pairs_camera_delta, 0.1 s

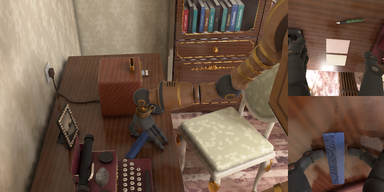R -3 192 1418, 1 80 60, 89 26 -37, 48, tips 0 -34 129, 23 102 129, 0 32 131, -23 102 129. L -147 432 752, 2 80 60, -5 -60 80, 126, tips 0 76 145, 23 -74 147, 0 -74 147, -23 -74 147. Camera 1011, -2 -80 -60

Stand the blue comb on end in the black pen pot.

R: position x=-1 y=+0 z=+0 grip=-6 thumb thumb_x=+0 thumb_y=+3 thumb_z=+0 index index_x=+0 index_y=+0 index_z=+0 middle middle_x=+0 middle_y=-5 middle_z=+0 ring ring_x=+0 ring_y=+0 ring_z=+0 | L: position x=-1 y=+0 z=+1
